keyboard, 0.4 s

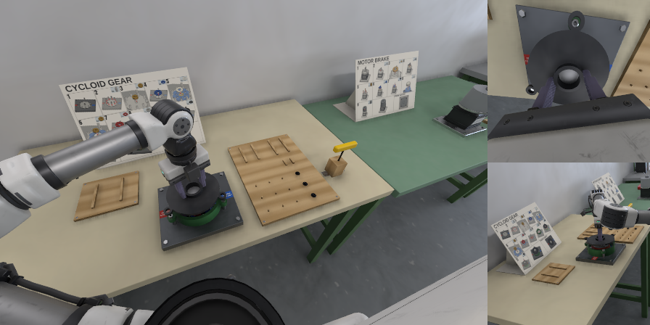R -144 444 334, 0 100 0, 77 1 64, 53. Base. Camera 535, 0 72 70, 100 0 0

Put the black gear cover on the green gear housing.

> d1 f1 q1 x10
